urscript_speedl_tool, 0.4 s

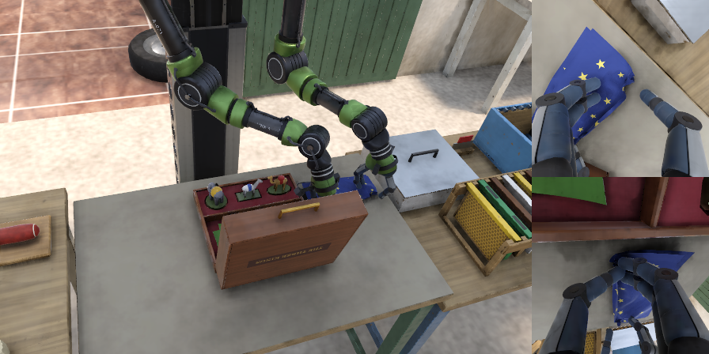R 247 969 864, 12 97 23, -42 -16 89, 0, tips 0 -3 141, 12 6 144, -12 6 145. L 406 953 922, 1 100 6, 80 2 -59, 54, tips 0 36 146, 12 -35 146, -12 -35 147. Base. Camera 985, 6 71 70, 100 -9 0

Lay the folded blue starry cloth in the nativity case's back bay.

speedl(in_tool([0.000, 0.000, 0.000, 0.00, 0.00, 0.00]), a=5) # right
rq_move(255) # right
set_thumb([0.000, 0.000, 0.000]) # right
set_index([0.000, 0.000, 0.000]) # right
set_middle([0.000, 0.000, 0.000]) # right
speedl(in_tool([-0.005, -0.011, 0.010, 0.05, -0.09, -0.02]), a=5) # left
rq_move(142) # left
set_thumb([0.000, 0.000, 0.000]) # left
set_index([0.000, 0.000, 0.000]) # left
set_middle([0.000, 0.000, 0.000]) # left
set_base([0.000, 0.000, 0.000])
